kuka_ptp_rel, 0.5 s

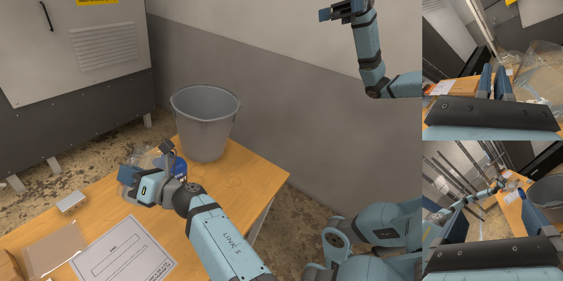R joints 49 30 -16 112 -78 64 2, 566 -161 598, 19 98 -7, 88 -20 -43, 94. L joints 36 67 -52 92 -31 -38 -110, 705 597 295, 96 28 -3, 20 -77 -60, 10. Torso joints 489. Camera 353 743 703, 46 -61 -65, -76 -65 8

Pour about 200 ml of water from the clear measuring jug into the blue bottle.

L: PTP_REL {A1 2.72, A2 0.46, A3 -2.02, A4 1.37, A5 2.82, A6 -1.51, A7 -8.37}
L: GRIP(0.0)
